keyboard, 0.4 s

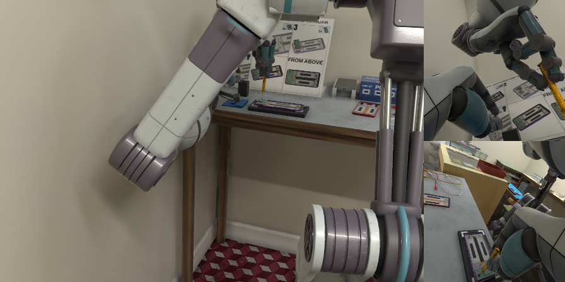R 182 317 1439, 16 99 -3, 50 -11 -86, 0, tips 22 46 153, 25 67 155, 9 56 78. L 97 347 1526, 44 36 82, 4 91 -42, 0, tips 22 -45 154, 25 -71 155, 9 -55 93. Base. Camera 1254, 1 37 93, 100 -3 0

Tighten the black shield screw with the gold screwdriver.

R> a1 w1 e8
